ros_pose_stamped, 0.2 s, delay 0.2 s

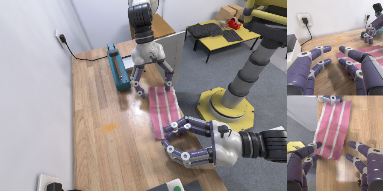R 844 -217 896, 16 38 -91, 93 -37 1, 100, tips 29 -63 235, 29 62 235, -29 58 234, -29 -82 235. L 981 26 906, 62 -75 -24, -78 -63 -5, 28, tips 29 27 234, 29 -27 235, -29 -27 235, -29 27 235. Camera 1152 144 1469, -34 -51 -79, -76 64 -8
right_pose: {position: {x: 0.8439, y: -0.2166, z: 0.8960}, orientation: {x: -0.809, y: -0.548, z: -0.178, w: 0.114}}
right_gripper: {position: 0.0996}
right_thumb: {thumb_x: 0.0294, thumb_y: -0.0627, thumb_z: 0.2349}
right_index: {index_x: 0.0295, index_y: 0.0624, index_z: 0.2346}
right_middle: {middle_x: -0.0295, middle_y: 0.0581, middle_z: 0.2339}
right_ring: {ring_x: -0.0295, ring_y: -0.0821, ring_z: 0.2351}
left_pose: {position: {x: 0.9809, y: 0.0259, z: 0.9064}, orientation: {x: 0.704, y: -0.352, z: 0.565, w: 0.248}}
left_gripper: {position: 0.0280}
left_thumb: {thumb_x: 0.0295, thumb_y: 0.0268, thumb_z: 0.2341}
left_index: {index_x: 0.0295, index_y: -0.0268, index_z: 0.2346}
left_middle: {middle_x: -0.0295, middle_y: -0.0273, middle_z: 0.2345}
left_ring: {ring_x: -0.0295, ring_y: 0.0268, ring_z: 0.2347}

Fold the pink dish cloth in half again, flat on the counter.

right_pose: {position: {x: 0.8616, y: -0.2246, z: 0.8950}, orientation: {x: -0.810, y: -0.544, z: -0.184, w: 0.116}}
right_gripper: {position: 0.0999}
right_thumb: {thumb_x: 0.0294, thumb_y: -0.0630, thumb_z: 0.2349}
right_index: {index_x: 0.0295, index_y: 0.0629, index_z: 0.2346}
right_middle: {middle_x: -0.0295, middle_y: 0.0730, middle_z: 0.2359}
right_ring: {ring_x: -0.0295, ring_y: -0.0145, ring_z: 0.2231}
left_pose: {position: {x: 0.9824, y: 0.0258, z: 0.9048}, orientation: {x: 0.704, y: -0.352, z: 0.564, w: 0.248}}
left_gripper: {position: 0.0281}
left_index: {index_x: 0.0295, index_y: -0.0268, index_z: 0.2342}
left_middle: {middle_x: -0.0295, middle_y: -0.0273, middle_z: 0.2346}
left_ring: {ring_x: -0.0295, ring_y: 0.0264, ring_z: 0.2347}
